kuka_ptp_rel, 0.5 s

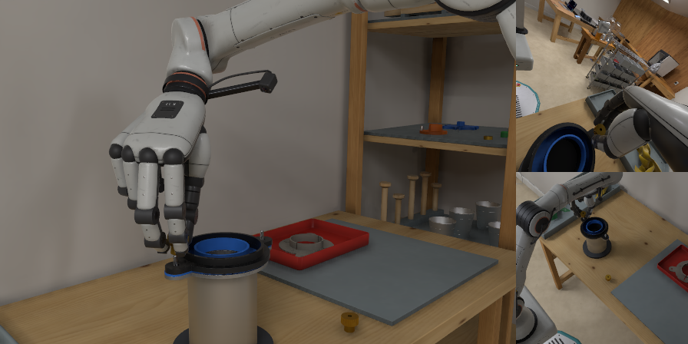R joints -11 34 70 -2 113 -154, 593 226 196, -2 3 -100, -55 83 4, 18, tips 21 46 177, 35 85 178, 8 86 178, -14 61 79, -31 59 72. Torso joints 505. Base. Camera 27 574 404, 74 -64 -18, -65 -76 0

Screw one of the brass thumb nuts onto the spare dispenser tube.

PTP_REL {A1 -0.19, A2 0.61, A3 -0.35, A4 0.29, A5 -0.46, A6 0.24}
GRIP(3.4)
